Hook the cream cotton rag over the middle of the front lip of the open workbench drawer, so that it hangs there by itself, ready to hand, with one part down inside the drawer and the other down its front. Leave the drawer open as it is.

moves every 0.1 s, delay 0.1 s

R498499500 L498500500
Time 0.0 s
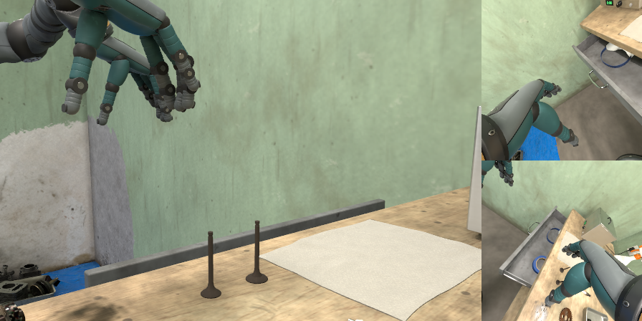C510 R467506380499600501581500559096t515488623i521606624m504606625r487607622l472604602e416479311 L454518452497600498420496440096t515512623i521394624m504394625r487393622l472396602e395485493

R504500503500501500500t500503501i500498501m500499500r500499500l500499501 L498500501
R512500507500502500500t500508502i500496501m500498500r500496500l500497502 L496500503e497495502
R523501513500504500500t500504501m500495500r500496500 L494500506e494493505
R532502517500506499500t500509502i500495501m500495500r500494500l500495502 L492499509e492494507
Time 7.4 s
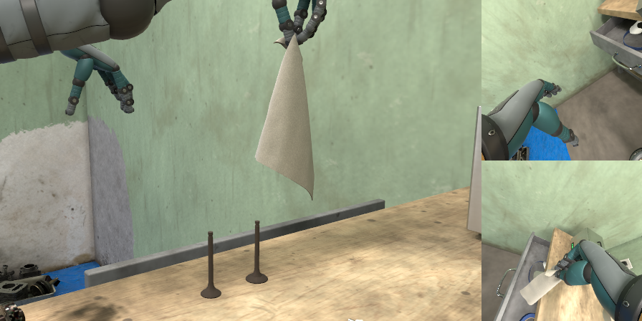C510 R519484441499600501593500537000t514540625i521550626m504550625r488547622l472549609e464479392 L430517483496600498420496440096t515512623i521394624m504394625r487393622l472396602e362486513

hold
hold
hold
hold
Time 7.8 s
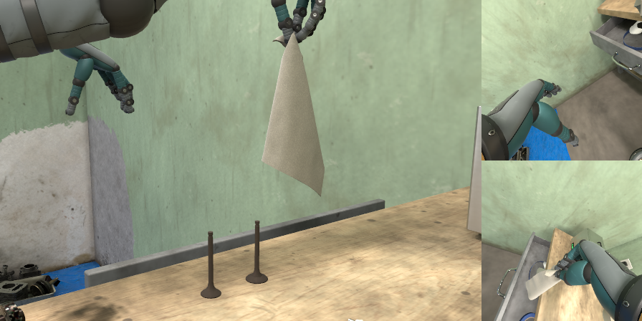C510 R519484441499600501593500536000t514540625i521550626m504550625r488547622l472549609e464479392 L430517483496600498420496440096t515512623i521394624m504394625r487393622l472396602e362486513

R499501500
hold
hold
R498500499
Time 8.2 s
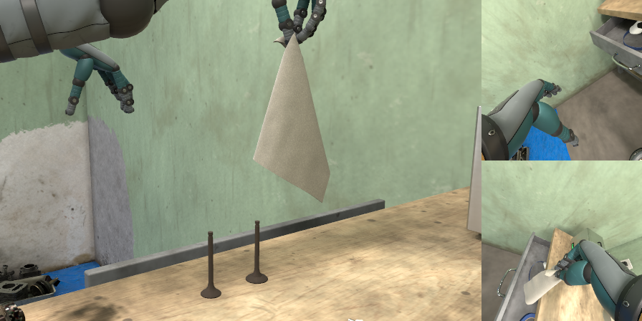C510 R519484441499600501593501536000t514540625i521550626m504550625r488547622l472549609e464479392 L430517483496600498420496440096t515512623i521394624m504394625r487393622l472396602e362486513

hold
hold
hold
hold
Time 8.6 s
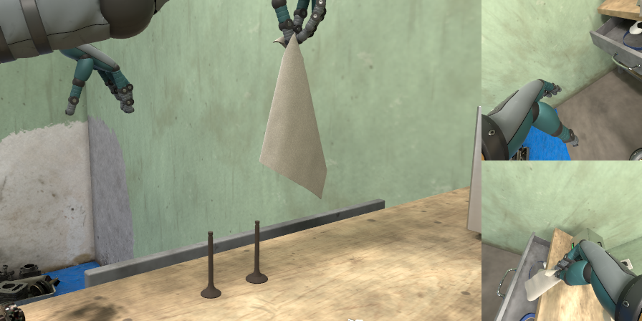C510 R519484441499600501593500536000t514540625i521550626m504550625r488547622l472549609e464480392 L430517483496600498420496440096t515512623i521394624m504394625r487393622l472396602e362486513

R498508499e502505496
R498517500
R498526499
R497534500
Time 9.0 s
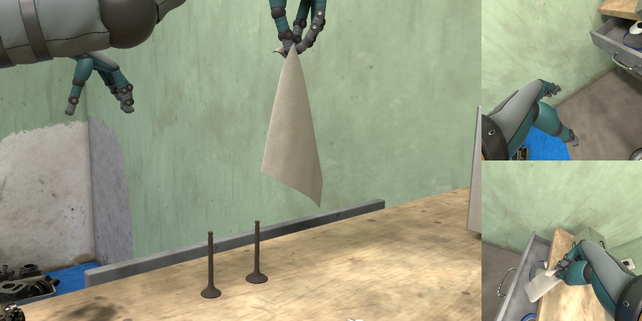C510 R519490442499600501593500537000t514540625i521550626m504550625r488547622l472549609e465482390 L430517483497600498420496440096t515512623i521394624m504394625r487393622l472396602e362486513

R497540500
R497542501
R495542503
R493539507
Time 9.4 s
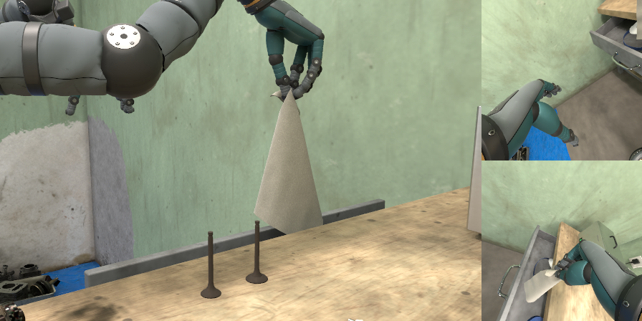C510 R518510442499600501593500536000t514540625i521550626m504550625r488547622l472549609e467500384 L430517483496600497420496440096t515512623i521394624m504394625r487393622l472396602e362486513

R488536514
R483533520
R480531523
R478531524
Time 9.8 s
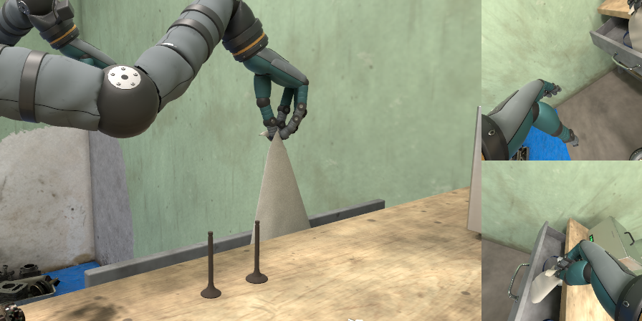C510 R512525451499600501593500536000t514540625i521550626m504550625r488547622l472549609e465509386 L430517483496600498420496440096t515512623i521394624m504394625r487393622l472396602e362486513

R479531524e494514511
R480530524
R480530524
R480531524
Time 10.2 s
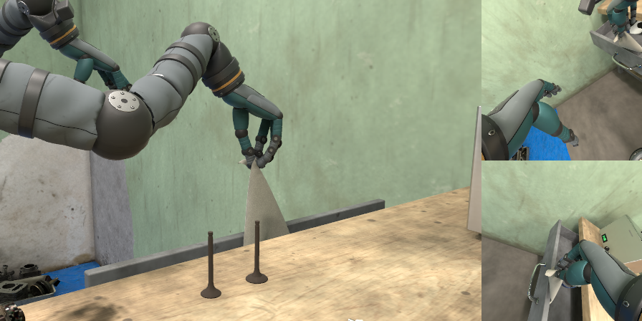C510 R503539462499600501593500536000t514540625i521551626m504550625r488547622l472549609e462516391 L430517483496600498420496440096t515512623i521394624m504394625r487393622l472396602e362486513

R482533521
R485534519
R488537515
R491539512
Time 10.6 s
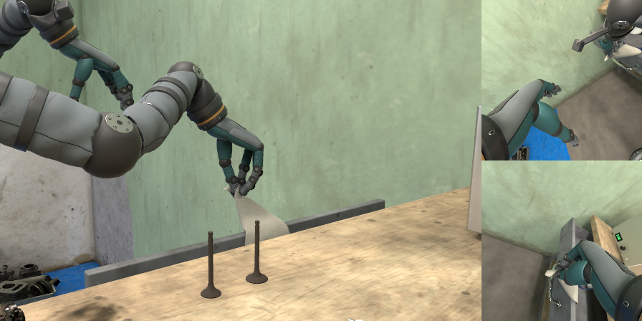C510 R497555471499600501593501536000t514540625i521551626m504550625r488547622l472549609e457523396 L430517483497600498420496440096t515512623i521394624m504394625r487393622l472396602e362486513

R493537508
R494532504
R495524501
R498516500
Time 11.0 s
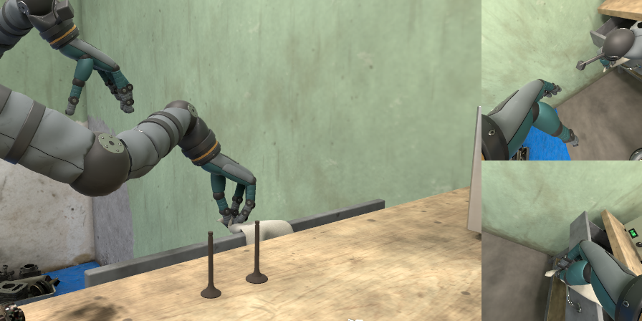C510 R494569473499600501593501536000t514540625i521551626m504550625r488547622l472549609e453529398 L430517483497600497420496440096t515512623i521394624m504394625r487393622l472396602e362486513

R499508500
hold
hold
hold
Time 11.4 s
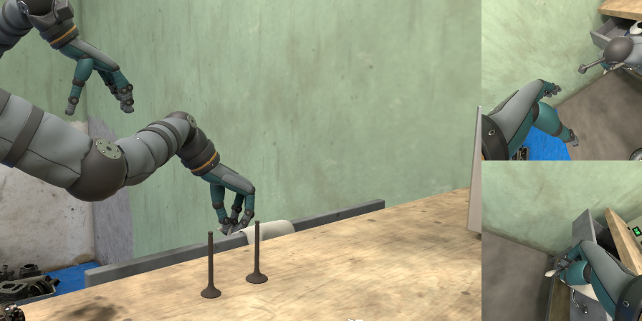C510 R494572474499600501593500536000t514540625i521551626m504550625r488547622l472549609e453529398 L430517483497600497420496440096t515512623i521394624m504394625r487393622l472396602e362486513

hold
hold
R500498499
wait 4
Rt504528486i498485493m501496497r499504500l499503500
Rt502507496i500503500m500508500r499510501l498512501
Rt501486499i499515500m500519500r499520501l499519501
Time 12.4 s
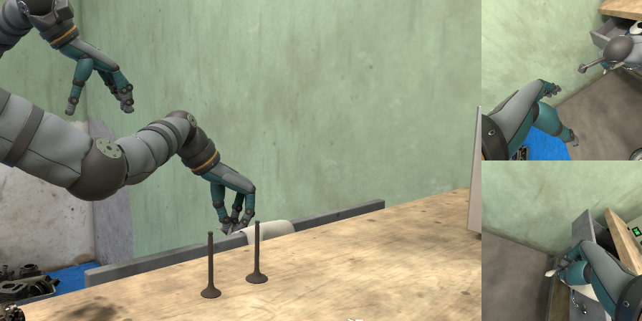C510 R495571474499600501593500536000t514541625i522552626m504551625r487549622l471551609e453529398 L430517483497600497420496440096t515512623i521394624m504394625r487393622l472396602e362486513

Rt501480500i499519499m500516500r500519500l501519500
Rt501479501i499517499m500514501r501512499
Rt500491500i500508499m500506500r501507499l502507499
Rt500498500i500502500m500503500
